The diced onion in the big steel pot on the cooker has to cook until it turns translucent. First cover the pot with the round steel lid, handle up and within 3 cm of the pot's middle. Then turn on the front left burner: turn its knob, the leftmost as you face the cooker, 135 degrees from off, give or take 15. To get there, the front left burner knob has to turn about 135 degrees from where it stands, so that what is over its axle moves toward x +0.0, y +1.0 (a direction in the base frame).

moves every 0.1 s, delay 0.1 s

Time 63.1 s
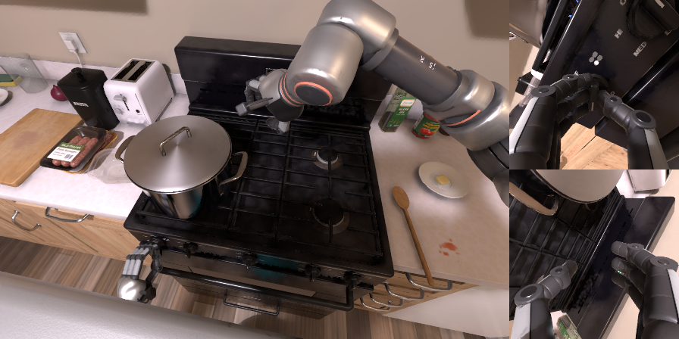C551 R508579359472573563458432560045t500468645i523530646m500531647r477531646e603562311 L425674311517500598559580489005t500511644i523490646m500488646r477489646e393614197

L497500501497500485500
hold
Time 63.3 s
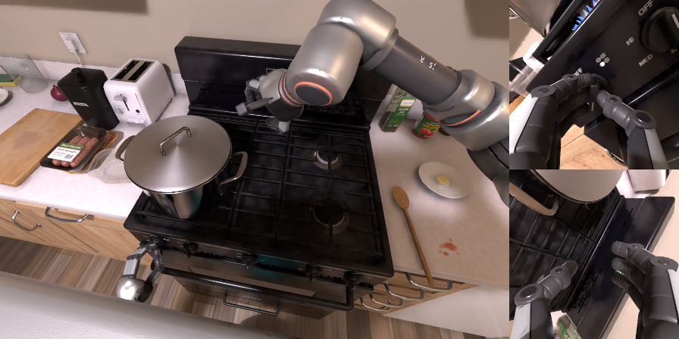C551 R508579359472573563458432560045t500468645i523530646m500531647r477531646e603562311 L425674311517500598569571488005t500511644i523490646m500488646r477489646e391613198

hold
hold
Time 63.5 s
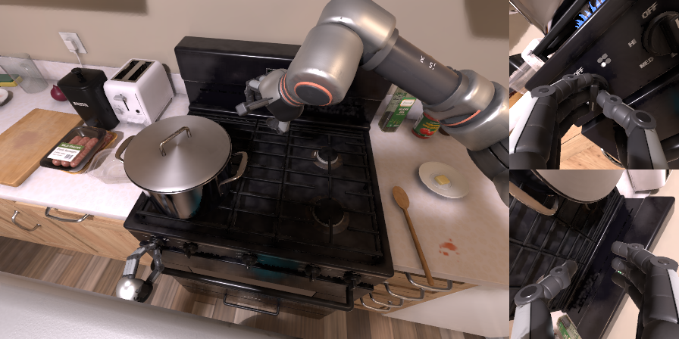C551 R508579359472573563458432560045t500468645i523530646m500531647r477531646e603562311 L425674311517500598569571487005t500511644i523490646m500488646r477489646e391613198

hold
R498500501
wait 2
